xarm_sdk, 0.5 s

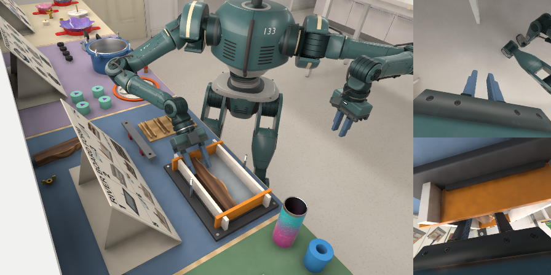R 478 -78 45, 49 53 -69, -72 69 2, 48. L 322 329 170, 0 0 -100, -82 -58 0, 22. Base. Camera 1130 55 733, -75 -14 -65, -22 97 5
right.set_servo_cartesian([478.4, -77.5, 44.5, 178.1, 46.4, -135.3])
right.set_gripper_position(371)
left.set_servo_cartesian([322.2, 329.2, 169.6, -179.8, -0.1, -54.8])
left.set_gripper_position(174)
base.move(0.0, 0.0, 0.0)

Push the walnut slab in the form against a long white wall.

right.set_servo_cartesian([493.4, -72.2, 80.8, 179.2, 42.0, -134.6])
right.set_gripper_position(617)
left.set_servo_cartesian([321.9, 329.6, 169.6, -179.8, -0.1, -54.8])
base.move(-0.1, -0.3, 0.0)
